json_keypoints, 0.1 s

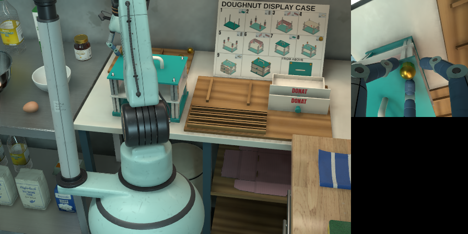R 486 195 183, 0 0 -100, 62 -78 -1, 38, tips 0 -27 146, 23 13 147, -24 14 147. Base. Camera -1022 -283 1088, 77 15 -61, 17 -99 -3
{"arm": {"points": [486.6, 194.2, 302.7, 468.0, 217.7, 182.9, 504.2, 171.9, 182.5], "thumb": [0.0, -27.1, 146.3], "index": [23.4, 13.2, 146.9], "middle": [-23.8, 13.9, 146.6]}, "base": [0.0, 0.0, 0.000]}

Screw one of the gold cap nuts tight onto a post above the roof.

{"arm": {"points": [485.0, 194.4, 302.7, 467.6, 216.6, 182.9, 501.5, 173.7, 182.5], "thumb": [0.0, -25.7, 145.8], "index": [19.4, 11.2, 145.4], "middle": [-21.3, 12.0, 145.6]}, "base": [0.1, 0.0, 0.000]}
